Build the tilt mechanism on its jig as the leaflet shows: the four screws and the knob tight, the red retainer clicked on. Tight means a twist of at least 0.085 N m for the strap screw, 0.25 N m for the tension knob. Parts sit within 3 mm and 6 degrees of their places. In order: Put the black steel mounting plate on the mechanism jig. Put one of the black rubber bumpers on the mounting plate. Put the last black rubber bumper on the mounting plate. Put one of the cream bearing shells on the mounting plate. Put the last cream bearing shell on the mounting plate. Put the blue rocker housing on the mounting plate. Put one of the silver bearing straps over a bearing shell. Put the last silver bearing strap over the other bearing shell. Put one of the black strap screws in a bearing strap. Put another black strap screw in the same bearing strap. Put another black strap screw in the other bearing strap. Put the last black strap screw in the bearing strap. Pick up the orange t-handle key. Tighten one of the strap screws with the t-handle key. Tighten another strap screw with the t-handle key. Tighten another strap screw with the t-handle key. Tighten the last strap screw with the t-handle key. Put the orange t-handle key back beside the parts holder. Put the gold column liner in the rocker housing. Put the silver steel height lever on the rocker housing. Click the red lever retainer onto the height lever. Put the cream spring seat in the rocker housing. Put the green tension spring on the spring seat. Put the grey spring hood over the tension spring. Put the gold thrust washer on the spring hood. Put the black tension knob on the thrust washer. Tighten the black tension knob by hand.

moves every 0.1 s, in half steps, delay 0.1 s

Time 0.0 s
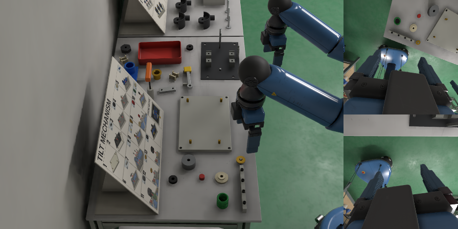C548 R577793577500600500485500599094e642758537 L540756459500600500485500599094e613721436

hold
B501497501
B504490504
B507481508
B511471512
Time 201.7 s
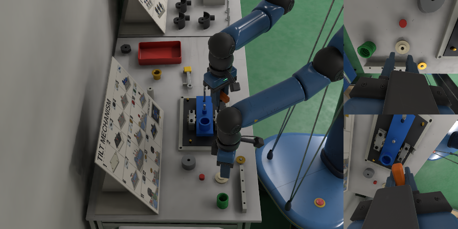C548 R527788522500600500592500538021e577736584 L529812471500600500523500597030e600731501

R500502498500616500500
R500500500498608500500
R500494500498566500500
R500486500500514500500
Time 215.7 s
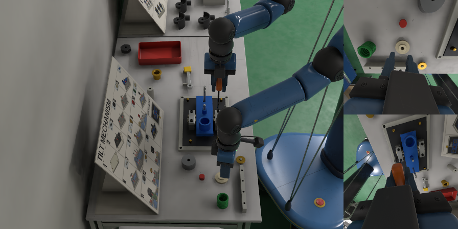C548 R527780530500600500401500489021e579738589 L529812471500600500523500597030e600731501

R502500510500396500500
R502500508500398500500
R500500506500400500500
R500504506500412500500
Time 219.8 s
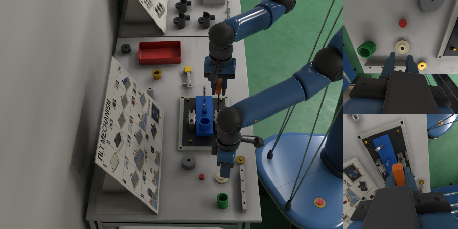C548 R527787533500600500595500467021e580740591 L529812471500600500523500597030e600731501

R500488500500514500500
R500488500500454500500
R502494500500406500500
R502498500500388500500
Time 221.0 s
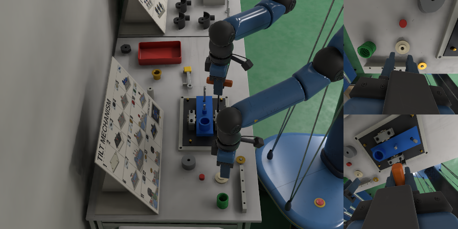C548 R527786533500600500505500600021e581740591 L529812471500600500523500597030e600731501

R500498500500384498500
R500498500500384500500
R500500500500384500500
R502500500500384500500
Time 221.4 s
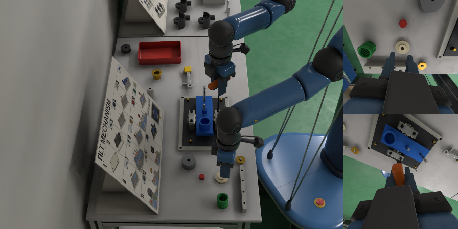C548 R527786533500600500433500574021e580740591 L529812471500600500523500597030e600731501

R500498500500384500500
R500500500500384500500
R500500500500384500500
R502500500500384500500
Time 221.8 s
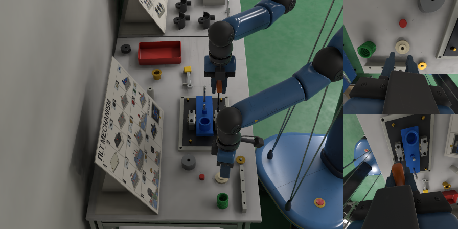C548 R527786533500600500401500483021e580740591 L529812471500600500523500597030e600731501

R502498502500384500500
R500498502500384500500
R500500500500384500500
R500500500498384500500
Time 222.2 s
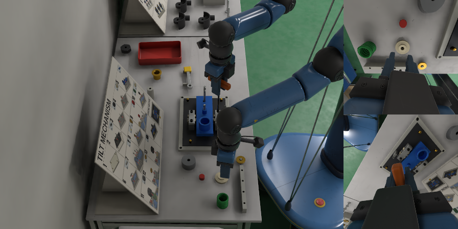C548 R527786533500600501452501412021e580740591 L529812471500600500523500597030e600731501

R500498500498392500500
R500498500500434500500
R500500500500478500500
hold
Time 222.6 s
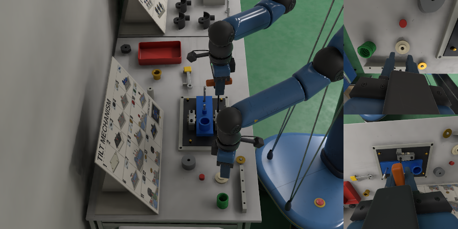C548 R527786533500600500511500401021e580740591 L529812471500600500523500597030e600731501

hold
R502504500
R502510500500508500500
R500508500500548500500
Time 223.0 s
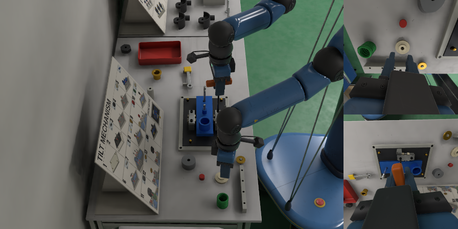C548 R527787533500600500512500401021e581740591 L529812471500600500523500597030e600731501

R500502500500592500500
R500500500500612500500
R500500500500616500500
R500500500500616500500
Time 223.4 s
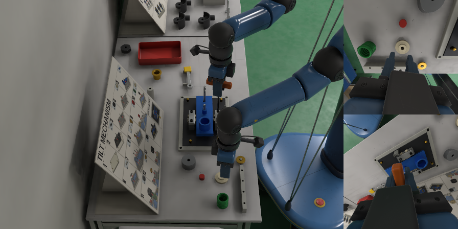C548 R527787533500600500456500410021e581740591 L529812471500600500523500597030e600731501

R500502500500616500500
R500502500500616500500
R500502500500616500500
R500502500500616500500
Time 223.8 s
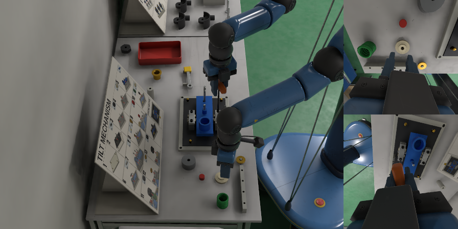C548 R527787533500600500401500490021e581740591 L529812471500600500523500597030e600731501

R500502500500616500500
R500502500500616500500
R500500500500616500500
R500500500500616500500
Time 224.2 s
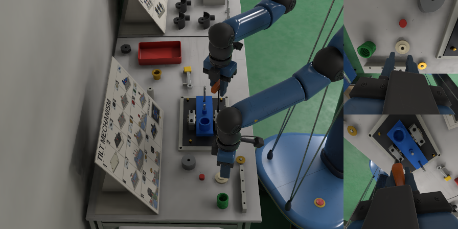C548 R527787533500600500422500563021e580740591 L529812471500600500523500597030e600731501

R500502500500616500500
R500502500500616500500
R500502500500616502500
R500500500500616502500
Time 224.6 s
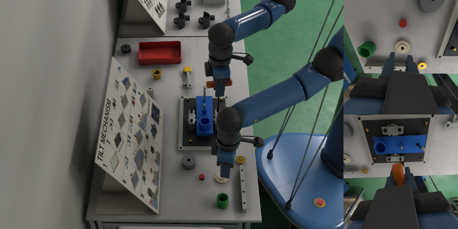C548 R527787533500600500511500599021e580740591 L529812471500600500523500597030e600731501

R500500500500616500500
R500500500500616500500
R500500500500616500500
R500502500500616502500
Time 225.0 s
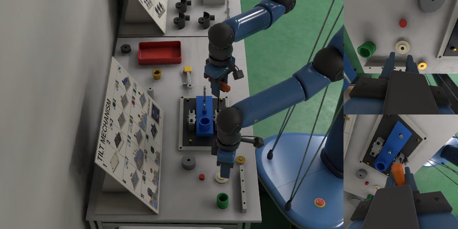C548 R527787533500600500584499554021e580740591 L529812471500600500523500597030e600731501

R500502500500616502500
R500502500500616500500
R500500500500608500500
R500494500500566500500
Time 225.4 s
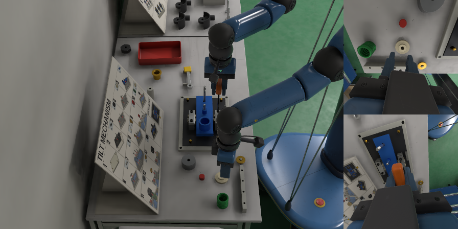C548 R527787533500600500595500469021e580740591 L529812471500600500523500597030e600731501

R500486500500514500500
R500486500500454500500
R502494502500408500500
R502498502500388500500
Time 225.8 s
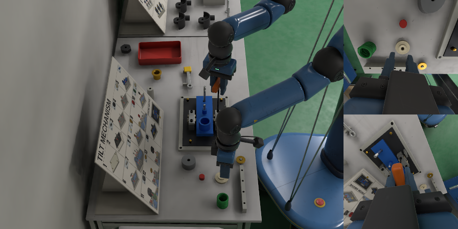C548 R527786533500600500597500476021e580740591 L529812471500600500523500597030e600731501

R502500500500384500500
R500500500500384500500
R500500500500384500500
R500500500500386500500
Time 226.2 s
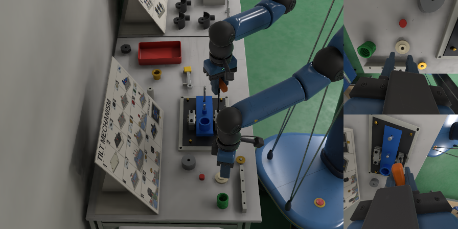C548 R527786533500600500580500560021e581740591 L529812471500600500523500597030e600731501

R500498500500384500500
R502498500500384498500
R502498500500384498500
R500500500500384500500
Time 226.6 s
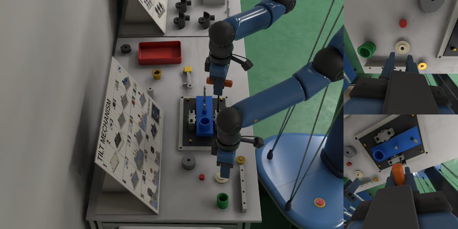C548 R527786533500600500504500600021e580740591 L529812471500600500523500597030e600731501

R500500500500384500500
R500500500500384500500
R500498500500384500500
R500498502500386500500
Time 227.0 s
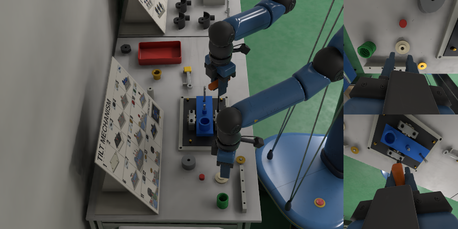C548 R527786533500600500432500573021e580740591 L529812471500600500523500597030e600731501

R500500500500386500500
R502500500500384500500
R502498500500384500500
R500500500500384500500
